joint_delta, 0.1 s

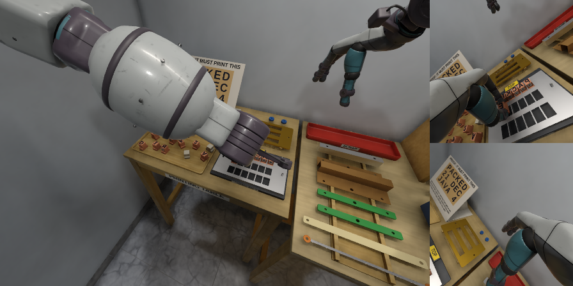R joints 87 65 -28 119 -115 94 -142, 685 -369 257, 0 0 -100, 100 0 0, 119, tips 21 -14 152, 30 130 154, 6 130 155. L joints 144 16 -119 127 45 -69 103, 596 -115 66, 14 5 -99, -92 37 -11, 5, tips 22 -40 153, 24 -75 155, 9 -56 79. Torso joints 343. Base. Head -3 46. Camera 243 -4 494, 70 -3 -72, -5 -100 0

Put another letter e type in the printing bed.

Rt500500500i500500500m500500500 L493499497497493500501495t501488497i502513496m500500500 B500500500
